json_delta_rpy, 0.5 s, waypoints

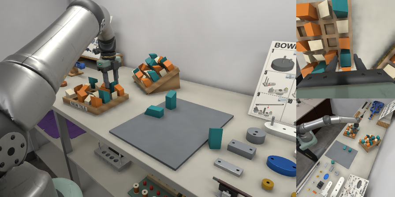R 672 -313 76, 1 0 -100, 52 -86 0, 50. Base. Camera -256 -128 406, 85 -34 -41, -38 -92 -4

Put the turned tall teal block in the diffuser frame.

{"arm": {"position": {"x": -39.2, "y": -16.2, "z": 40.0}, "rotation": {"roll": -4.3, "pitch": 6.4, "yaw": 0.3}}, "base": {"forward": 0.0, "left": 0.1, "turn_left": 0.0}}
